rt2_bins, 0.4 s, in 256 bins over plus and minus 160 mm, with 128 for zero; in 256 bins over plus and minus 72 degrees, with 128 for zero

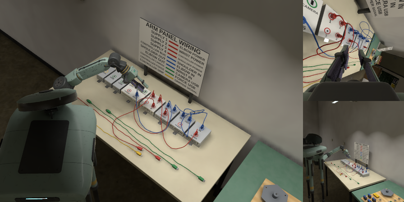R 563 -437 228, -23 -71 -67, -15 -66 74, 28. Base. Camera -764 -346 1586, 66 -7 -74, -5 -100 6

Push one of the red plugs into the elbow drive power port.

0 72 136 127 121 80 98 195 128 128 128
